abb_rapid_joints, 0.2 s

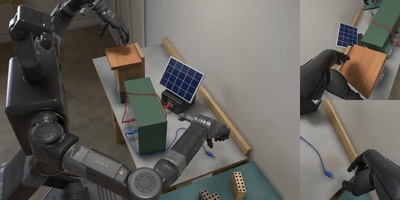R joints 85 45 -84 83 75 -52 3, 614 -223 120, 10 -11 -99, 82 58 2, 13, tips 15 27 124, 15 66 125, 6 44 74, -10 40 66, -21 39 60. L joints 82 75 -35 126 102 -99 21, 326 294 331, -6 8 -99, -86 51 9, 96, tips 15 12 123, 21 -106 124, 4 -106 125, -13 -107 122, -28 -104 102. Torso joints 289. Base. Camera 173 -812 1049, 20 68 -71, 96 -28 0
T_ROB_R: MoveAbsJ [84.9,45.4,-84.4,82.9,74.8,-51.8,2.8], vmax, fine, tool0;
T_ROB_R: g_MoveTo 12.8;
T_ROB_R: Set_thumb [15.0,27.2,124.4];
T_ROB_R: Set_index [15.4,66.5,125.5];
T_ROB_R: Set_middle [5.8,43.6,74.3];
T_ROB_R: Set_ring [-9.8,40.3,65.7];
T_ROB_R: Set_little [-21.4,39.2,59.9];
T_ROB_L: MoveAbsJ [82.3,75.3,-34.9,126.1,101.9,-98.7,21.0], vmax, fine, tool0;
T_ROB_L: g_MoveTo 96.0;
T_ROB_L: Set_thumb [15.0,12.0,123.1];
T_ROB_L: Set_index [21.1,-105.7,124.2];
T_ROB_L: Set_middle [4.0,-106.3,125.3];
T_ROB_L: Set_ring [-12.6,-106.9,121.5];
T_ROB_L: Set_little [-28.2,-104.4,102.2];
Set_torso [288.7];
Set_base [0.0,0.0,0.0];

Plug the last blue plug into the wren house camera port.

T_ROB_R: MoveAbsJ [84.8,44.8,-84.4,81.7,75.2,-51.7,2.1], vmax, fine, tool0;
T_ROB_R: Set_thumb [15.0,27.1,124.4];
T_ROB_R: Set_index [15.2,66.2,125.3];
T_ROB_R: Set_middle [5.6,43.8,74.5];
T_ROB_R: Set_ring [-9.8,40.4,65.1];
T_ROB_R: Set_little [-21.3,39.2,60.0];
T_ROB_L: MoveAbsJ [82.1,74.7,-35.4,125.5,101.3,-98.7,20.8], vmax, fine, tool0;
Set_base [-0.6,0.0,0.0];
